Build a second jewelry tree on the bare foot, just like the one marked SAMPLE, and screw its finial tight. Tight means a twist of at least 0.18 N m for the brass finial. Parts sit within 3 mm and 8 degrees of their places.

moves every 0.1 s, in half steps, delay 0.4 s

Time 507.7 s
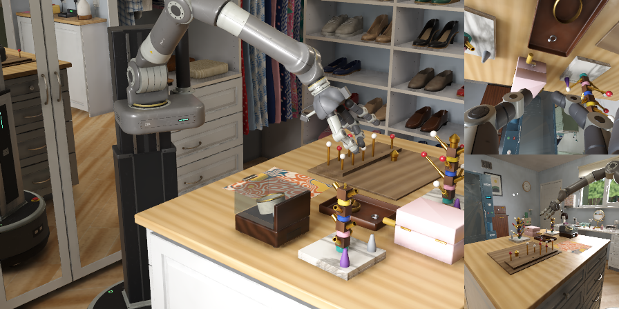C520 R587647681555579474545498589027t500474676i530622659m500524678r470625657e466554736

R531512596500480496500
R529514596500480496500
R531516600500480496500
R531516598500482496500
R531516598500482496500
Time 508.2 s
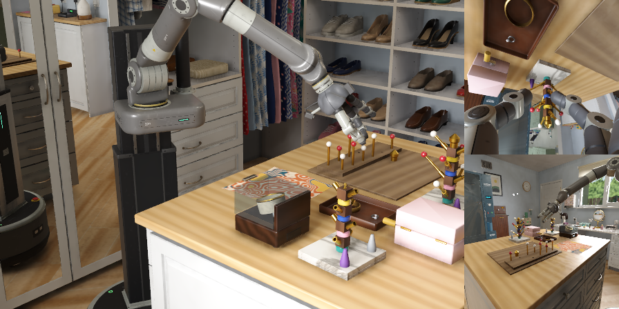C520 R597651712562577485527498596027t500474676i530622659m500524678r470625657e469551742

R531516598500482496500
R531516598500482496500
R531516596498482496500
R531518596498482496500
R531518598500482496500
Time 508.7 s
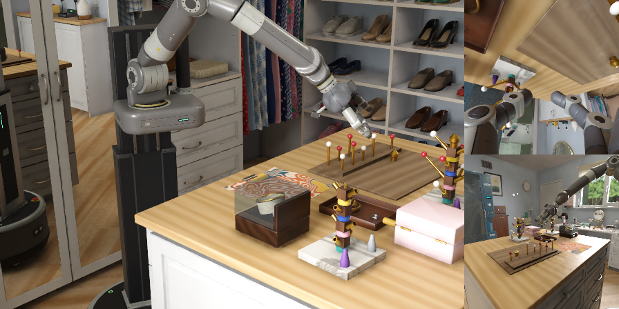C520 R606655740566575496510497600027t500474676i530622659m500524678r470625657e476551748

R531520598500482496500
R529522596500482496500
R531522596500484498500
R531524594498484498500
R527528590498486496500
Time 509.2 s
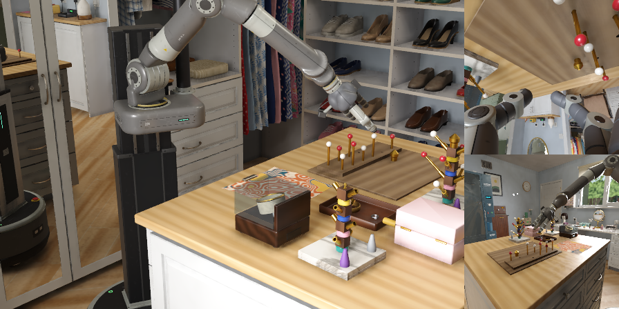C520 R615661767568573506492498600027t500474676i530622659m500524678r470625657e485554756

R524530574500488496500
R518532556500490498500
R510528528
R502522510500498498500
R498512504
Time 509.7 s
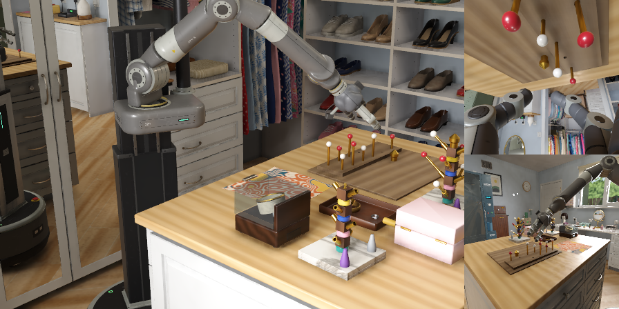C520 R622668791568571515479500598027t500474676i530622659m500524678r470625657e496560765

hold
hold
R500518500
R500538500
R502554500
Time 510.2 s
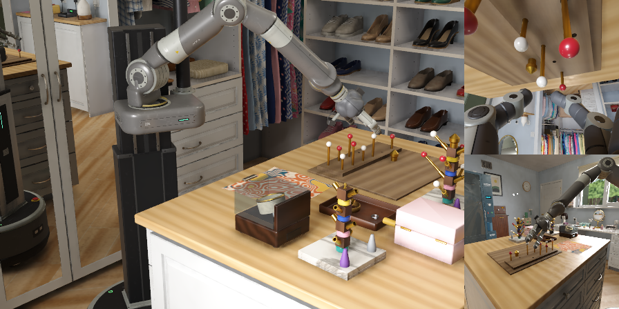C520 R623673793569571516477500597027t500474676i530622659m500524678r470625657e500562768

R502556500
R498548500
R498534498500500500500
R500522500
R500512498
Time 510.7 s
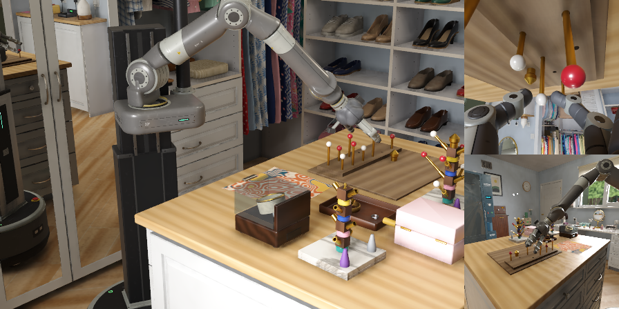C520 R624685793569571516477500597027t500474676i530622659m500524678r470625657e504567771

R500504500
R498502500
hold
Rt500504500i500503497m500496500
R500498500m500495500
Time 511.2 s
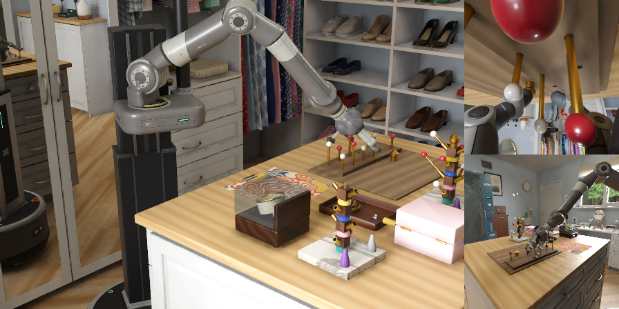C520 R624689793569571516477500597027t500474676i530622659m500524678r470625657e507570773

Rt500505500m500495500
Rt500505500i500503497m500495500
Rt500504500m500495500
Rt500504500m500495500
Rt500504500m500495500
